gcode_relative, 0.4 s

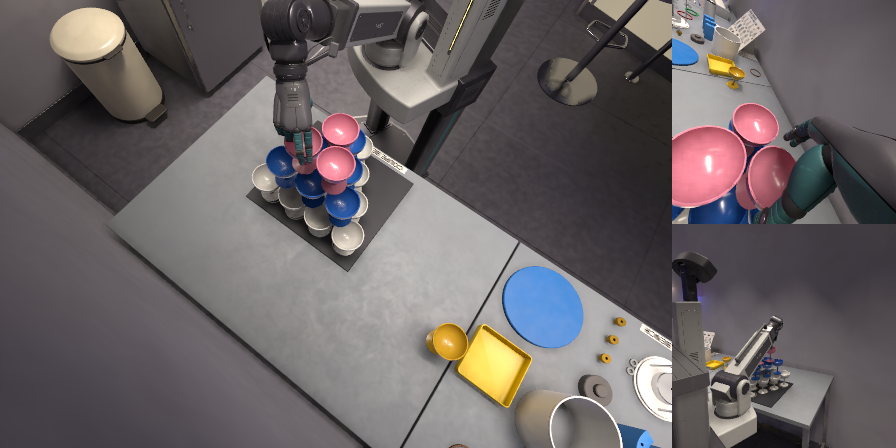R 498 269 324, -4 2 -100, 48 88 0, 93, tips 15 -10 122, 24 103 119, 6 104 123, -8 31 74, -18 31 65. Base. Camera 701 667 981, -22 -27 -94, -85 52 5

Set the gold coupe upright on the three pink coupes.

G91 G1 X-23.9 Y64.5 Z35.3 A-0.1 B-0.1 C0.5 S93.1
M100 (ring) -1.0 0.6 1.6
M100 (little) -0.3 1.8 2.6
